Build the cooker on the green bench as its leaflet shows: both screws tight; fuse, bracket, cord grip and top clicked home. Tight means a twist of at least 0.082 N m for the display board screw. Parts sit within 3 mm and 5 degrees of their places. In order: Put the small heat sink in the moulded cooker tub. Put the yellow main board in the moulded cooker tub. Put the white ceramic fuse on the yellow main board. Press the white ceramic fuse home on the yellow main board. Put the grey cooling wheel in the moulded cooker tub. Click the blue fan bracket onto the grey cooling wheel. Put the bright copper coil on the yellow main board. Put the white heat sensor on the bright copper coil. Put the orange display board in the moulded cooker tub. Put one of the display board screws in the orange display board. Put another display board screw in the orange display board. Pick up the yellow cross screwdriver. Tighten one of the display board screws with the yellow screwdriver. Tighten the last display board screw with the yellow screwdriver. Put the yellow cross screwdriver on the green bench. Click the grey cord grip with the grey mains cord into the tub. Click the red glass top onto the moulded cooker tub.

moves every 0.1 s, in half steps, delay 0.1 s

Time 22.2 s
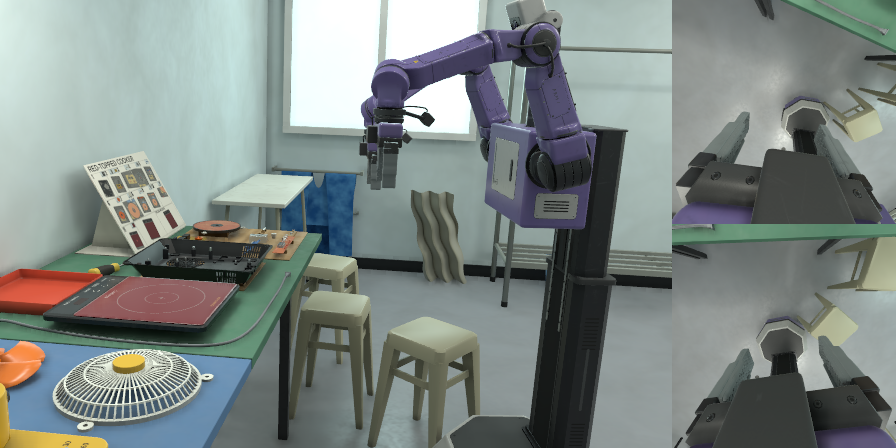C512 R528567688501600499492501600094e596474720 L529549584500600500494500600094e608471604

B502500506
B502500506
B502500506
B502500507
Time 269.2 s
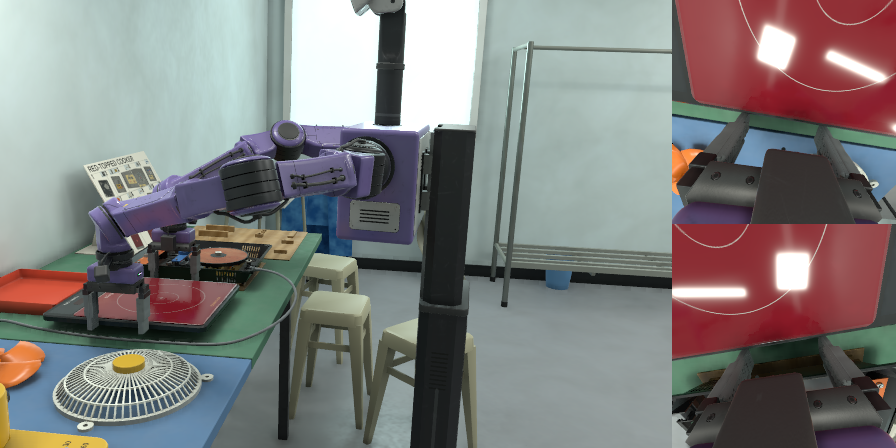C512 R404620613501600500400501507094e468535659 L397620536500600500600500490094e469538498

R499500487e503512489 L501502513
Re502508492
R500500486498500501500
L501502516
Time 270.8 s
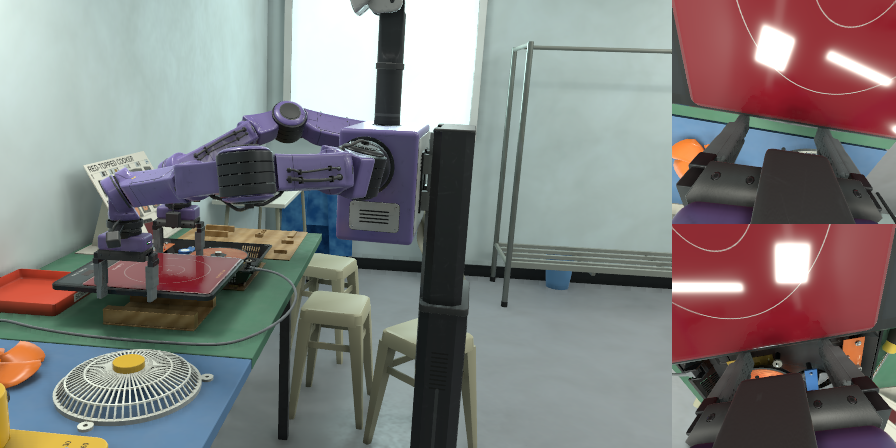C512 R405607622501600503400500507094e467522669 L399607546500600498600500491094e467533500

R520494598 L521494628e452494548
R519494596 L519496627e455496549
R518492597 L519494627
R516492598 L519492629
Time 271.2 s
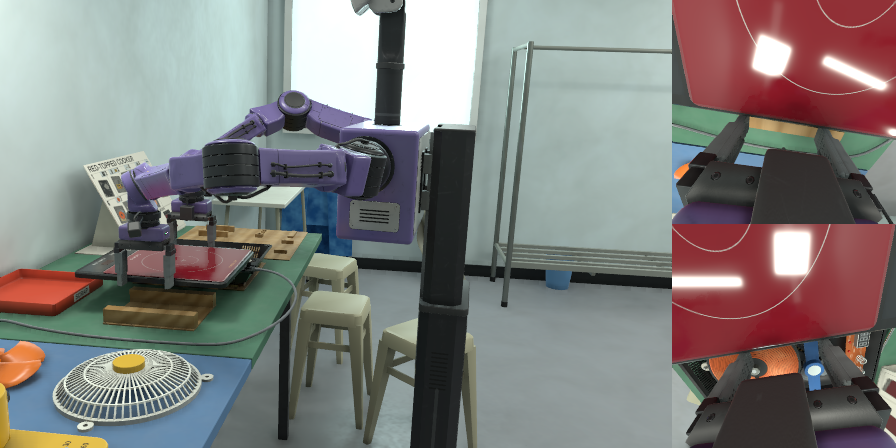C512 R408607644500600503400500507094e470515686 L402607568500600498600500491094e459532508

R517492600 L520490631
R519496599e528492576 L519490629e457492571
R519496596e532496574 L519490629e459496575
R518496594496500498500e532500572 L519492627e462498580
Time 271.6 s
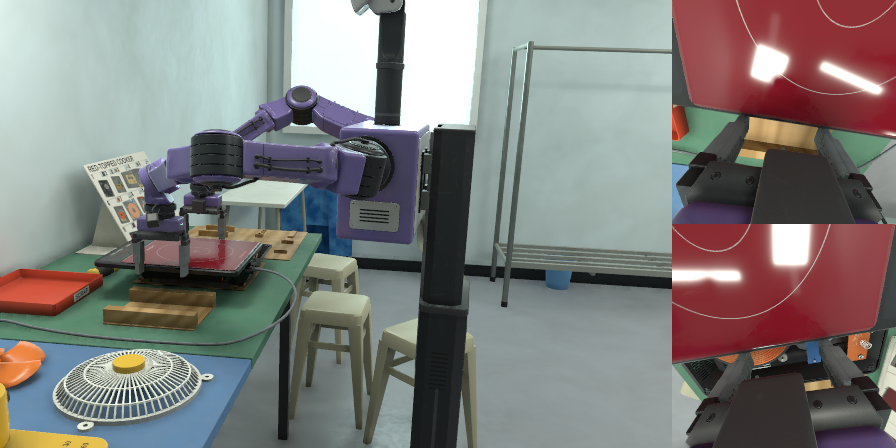C512 R410606662500600502400500507094e475511700 L404607586500600497600500491094e451530520

R516494591 L520492624e468496578
R518494586 L519494618e473498578
R514498569 L517498600
R512504549 L516502579
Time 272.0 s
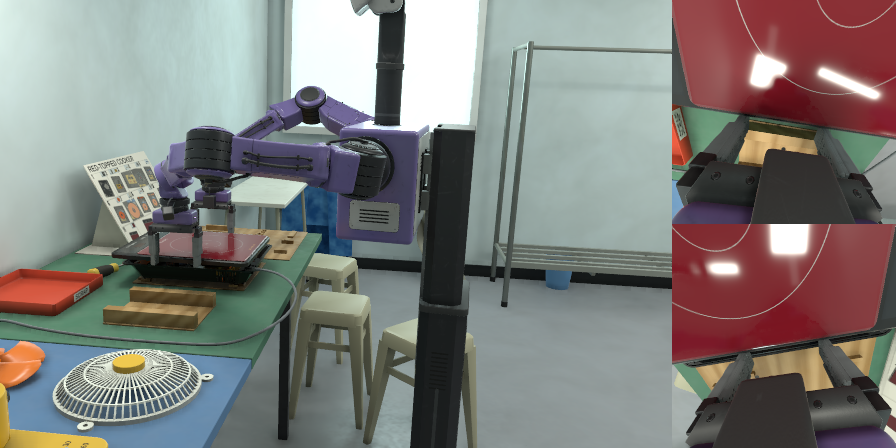C512 R414607684500600503400500507094e481511713 L407607608501600497600499491094e445530534

R506512522 L512510554
R504516502 L508516532
R503512489 L505512520
R502504485 L505502516506502501500
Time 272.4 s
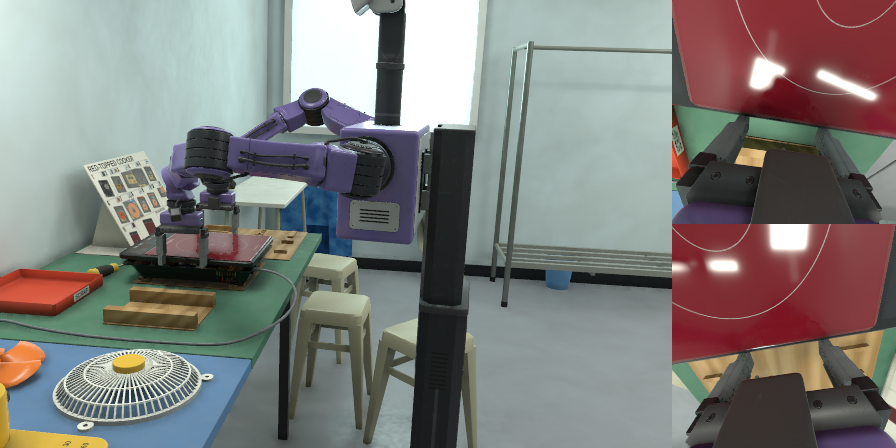C512 R415610690500600503400500507094e483513717 L409610615501600497600499491094e443530542

hold
hold
R503502482 L504500514
R503508482 L506506513
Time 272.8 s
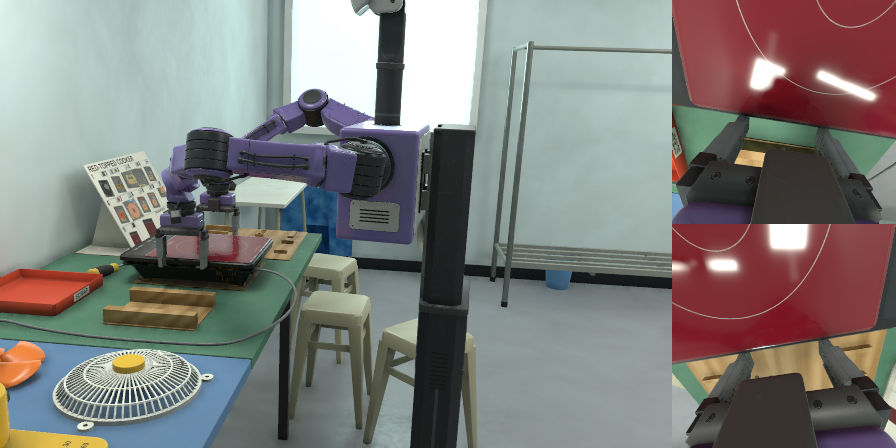C512 R415611691500600503400500507094e483513717 L409610615501600498600499491094e443531542

R503510482 L506510513
R501508483 L504508514
R502508485 L504506514
R502512485 L504508514
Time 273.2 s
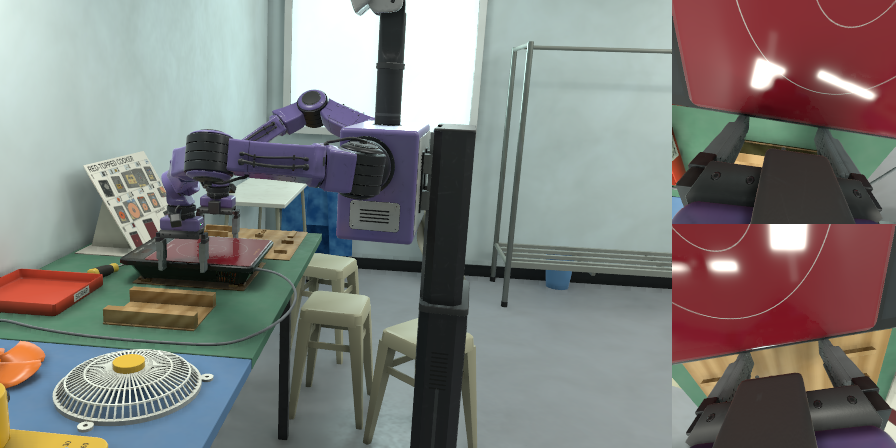C512 R415612690500600503400500507094e483514717 L409613615501600498600499491094e443532542

R501516483 L504512514
R501520483 L504516514
Le500512500
hold
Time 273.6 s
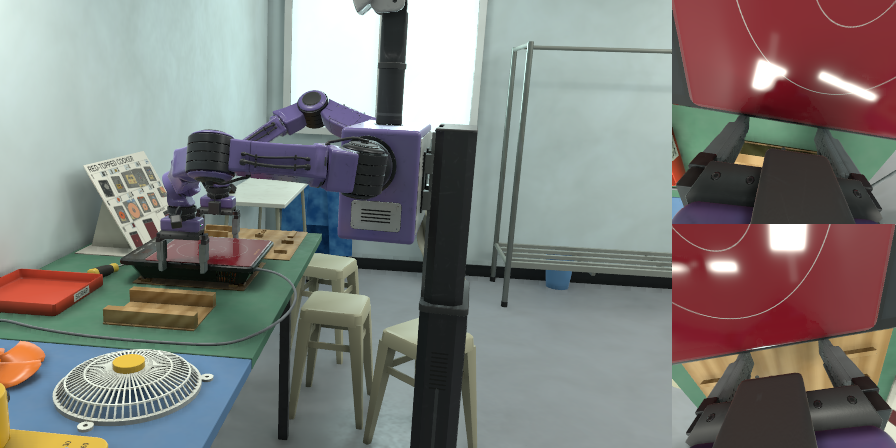C512 R415613690500600502400500507094e482515716 L409613615500600499600500491094e443532542

hold
R499516484
hold
R500514486
R500510493 L501508506
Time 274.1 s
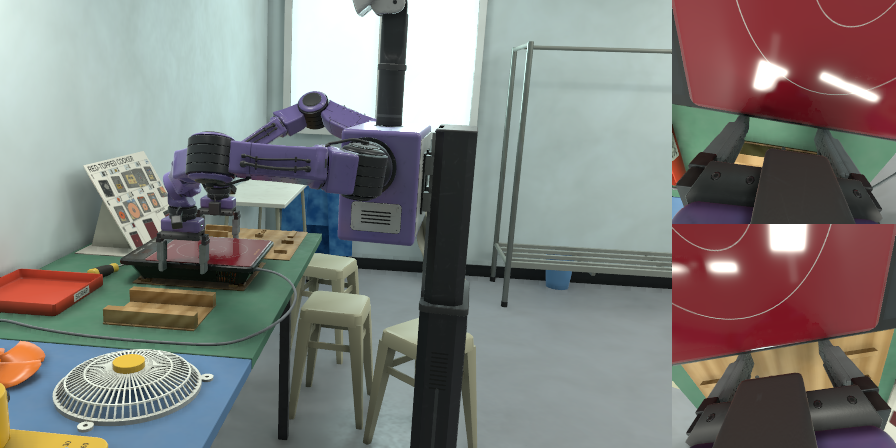C512 R415613690500600502400500507093e482516717 L409613615499600499600501491094e443533542

R501504502 L501502497
R500492512 L499488491
R500474519 L498470482
R501444521 L498440478e510472470
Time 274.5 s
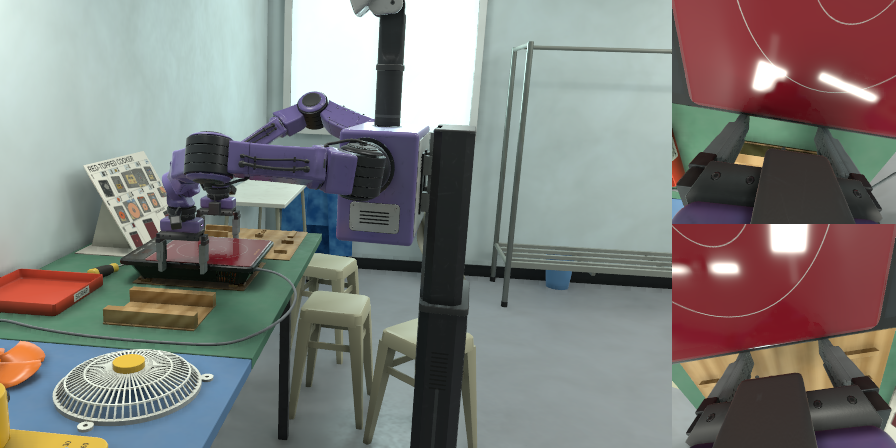C512 R415613691501600501400501507094e483516717 L409612614500600500600500491094e443533540

R504422521 L503420475e512466467
R505408530 L500406465e516460462
R505404542 L497406457e520460460
R503404550 L494406452
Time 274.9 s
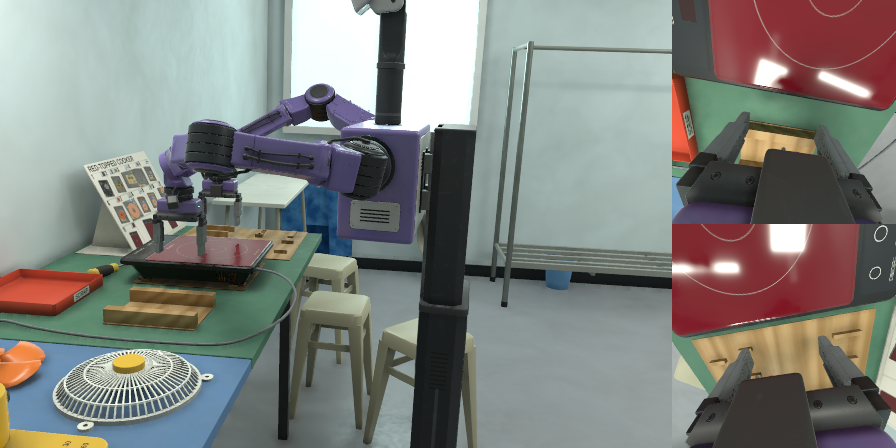C512 R416599696500600501400500507094e487510720 L409598608500600500600500490094e445527535

R502406553e537476522 L496410451
R502420546 L497422457
R503436536 L497436464
R503458524 L494456475
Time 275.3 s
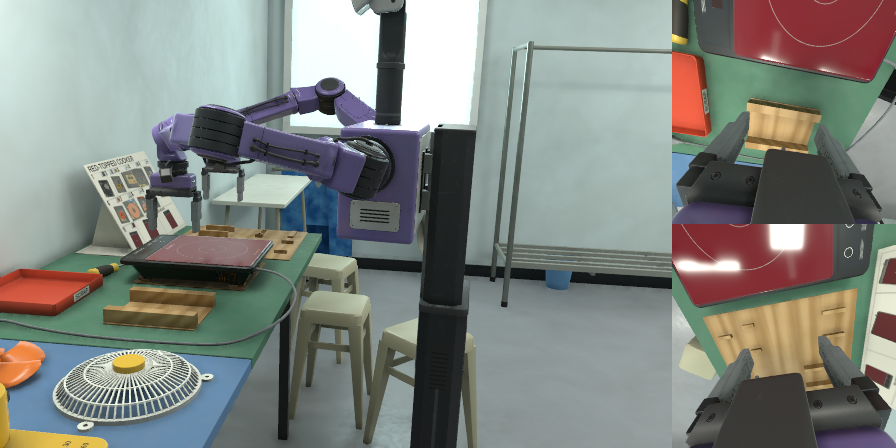C512 R416583705500600501400500507094e494505724 L408582600500600500600500490094e449520527

R502474518 L495472484
R499486510
hold
L502498499
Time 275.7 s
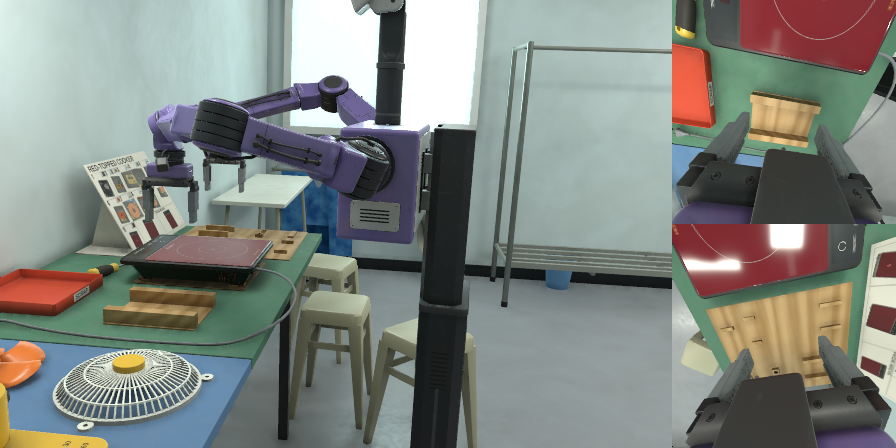C512 R416578708501600501400501507094e497503725 L407578598500600500600500490094e451517525

hold
hold
L500500500
hold
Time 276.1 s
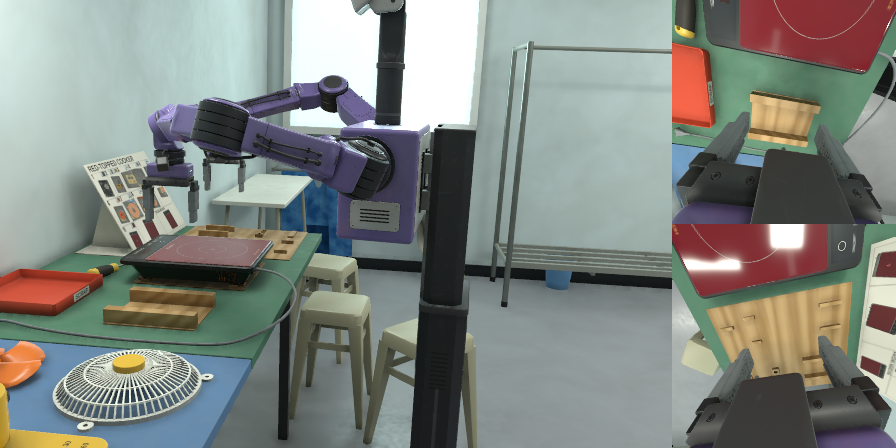C512 R416578708501600501400501507094e496503725 L407577598500600500600500490094e451517525

hold
hold
hold
hold
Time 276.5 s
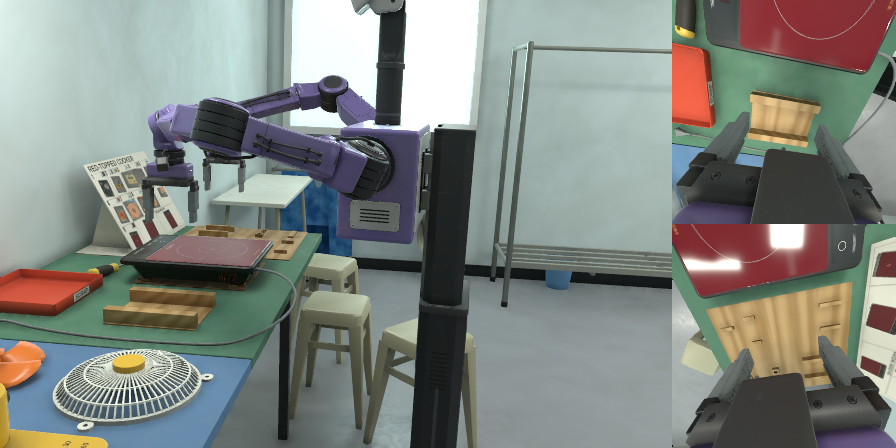C512 R416578708501600501400501507094e496503725 L407577598500600500600500490094e451517525

done
